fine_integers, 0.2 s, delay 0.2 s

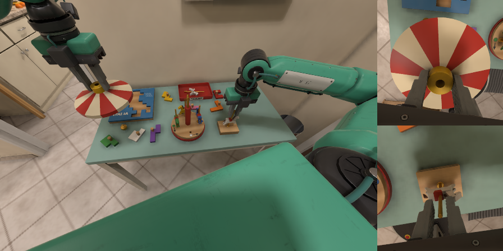R 389 -340 115, 0 0 -100, -27 -96 0, 18. L 500 101 297, 0 0 -100, -34 -94 0, 34. Camera 123 -28 517, 55 -22 -80, -37 -93 0
38924,-34011,11499,-31109,4317,-43,1777,50033,10145,29658,30923,-5455,42,3440

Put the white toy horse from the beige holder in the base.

38902,-34017,11540,-31105,4317,-34,0,50040,10134,29700,30923,-5454,44,2450
